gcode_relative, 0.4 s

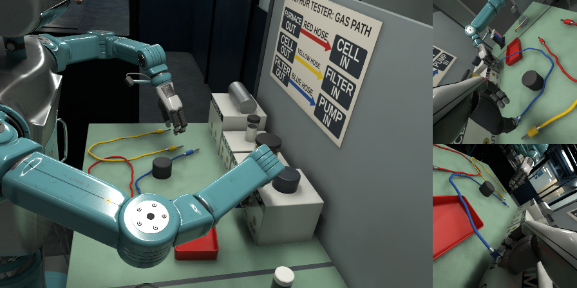R 616 -129 63, 17 5 -98, -2 100 5, 6, tips 13 36 122, 21 58 125, 4 56 123. L 473 183 108, 16 8 -98, -46 89 0, 33, tips 15 -23 124, 21 -71 126, 4 -71 125. Base. Camera 325 -806 656, 25 82 -51, 97 -22 11

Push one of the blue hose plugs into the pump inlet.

T1 G91 G1 X0.0 Y0.0 Z0.0 A0.0 B0.0 C0.0 S31.5
T1 M100 (thumb) -0.1 -2.4 0.1
T1 M100 (index) 0.0 3.4 0.7
T1 M100 (middle) 0.1 10.2 0.4
T2 G91 G1 X0.0 Y0.0 Z0.0 A0.0 B0.0 C0.0 S33.5
